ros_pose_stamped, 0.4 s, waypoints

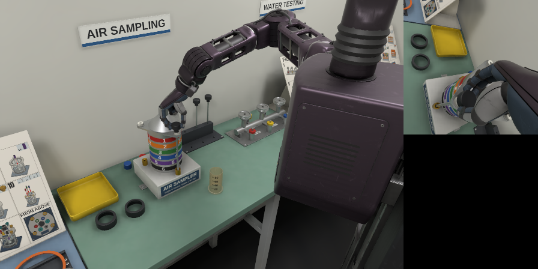R 467 -166 1027, -18 -5 -98, 95 25 -18, 23, tips 13 21 104, 20 57 105, 5 57 105, -8 35 48, -18 35 43. Base. Camera 47 477 1487, 39 -75 -54, -88 -47 1
pose: {position: {x: 0.4666, y: -0.1664, z: 1.0265}, orientation: {x: -0.609, y: -0.788, z: 0.074, w: 0.054}}
gripper: {position: 0.0231}
thumb: {thumb_x: 0.0128, thumb_y: 0.0215, thumb_z: 0.1043}
index: {index_x: 0.0203, index_y: 0.0570, index_z: 0.1053}
middle: {middle_x: 0.0052, middle_y: 0.0573, middle_z: 0.1050}
ring: {ring_x: -0.0084, ring_y: 0.0346, ring_z: 0.0478}
little: {little_x: -0.0180, little_y: 0.0347, little_z: 0.0431}
base: {forward: 0.0000, left: 0.0000, turn_left: 0.000}

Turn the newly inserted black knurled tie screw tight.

pose: {position: {x: 0.4680, y: -0.1664, z: 1.0264}, orientation: {x: -0.650, y: -0.755, z: 0.069, w: 0.054}}
gripper: {position: 0.0325}
thumb: {thumb_x: 0.0132, thumb_y: 0.0158, thumb_z: 0.1046}
index: {index_x: 0.0201, index_y: 0.0623, index_z: 0.1055}
middle: {middle_x: 0.0055, middle_y: 0.0623, middle_z: 0.1051}
ring: {ring_x: -0.0074, ring_y: 0.0336, ring_z: 0.0478}
little: {little_x: -0.0176, little_y: 0.0339, little_z: 0.0436}
base: {forward: 0.0000, left: -0.0001, turn_left: 0.000}
